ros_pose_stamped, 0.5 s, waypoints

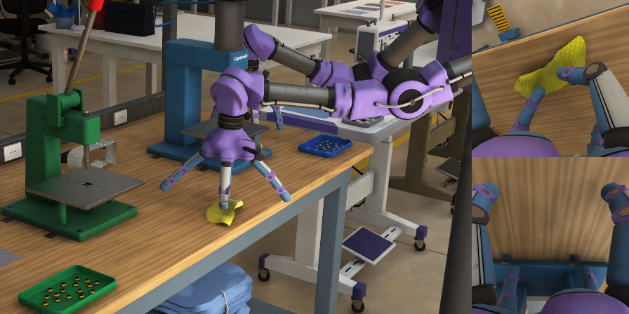R 569 -451 42, 0 0 -100, 0 100 0, 195, tips 0 -110 179, 109 0 179, 0 109 179, -109 0 179. L 770 105 37, 3 -1 -100, 30 95 0, 35, tips 0 28 179, 146 0 157, 0 -27 179, -146 0 158. Camera 1201 1795 737, -25 -91 -32, -97 25 4
right_pose: {position: {x: 0.5694, y: -0.4514, z: 0.0423}, orientation: {x: -0.001, y: 1.000, z: -0.001, w: 0.001}}
right_gripper: {position: 0.1954}
right_thumb: {thumb_x: 0.0000, thumb_y: -0.1096, thumb_z: 0.1789}
right_index: {index_x: 0.1094, index_y: 0.0000, index_z: 0.1790}
right_middle: {middle_x: 0.0000, middle_y: 0.1094, middle_z: 0.1790}
right_ring: {ring_x: -0.1094, ring_y: 0.0000, ring_z: 0.1790}
left_pose: {position: {x: 0.7700, y: 0.1054, z: 0.0367}, orientation: {x: 0.154, y: 0.988, z: -0.002, w: 0.017}}
left_gripper: {position: 0.0355}
left_thumb: {thumb_x: 0.0000, thumb_y: 0.0277, thumb_z: 0.1788}
left_index: {index_x: 0.1458, index_y: 0.0000, index_z: 0.1572}
left_middle: {middle_x: 0.0000, middle_y: -0.0273, middle_z: 0.1787}
left_ring: {ring_x: -0.1458, ring_y: 0.0000, ring_z: 0.1577}

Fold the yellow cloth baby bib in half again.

right_pose: {position: {x: 0.5693, y: -0.4514, z: 0.0424}, orientation: {x: -0.001, y: 1.000, z: -0.001, w: 0.001}}
left_pose: {position: {x: 0.7722, y: 0.1062, z: 0.0142}, orientation: {x: 0.166, y: 0.986, z: -0.003, w: 0.024}}
left_gripper: {position: 0.0356}
left_thumb: {thumb_x: 0.0000, thumb_y: 0.0272, thumb_z: 0.1787}
left_index: {index_x: 0.1454, index_y: 0.0000, index_z: 0.1575}
left_middle: {middle_x: 0.0000, middle_y: -0.0268, middle_z: 0.1785}
left_ring: {ring_x: -0.1455, ring_y: 0.0000, ring_z: 0.1581}
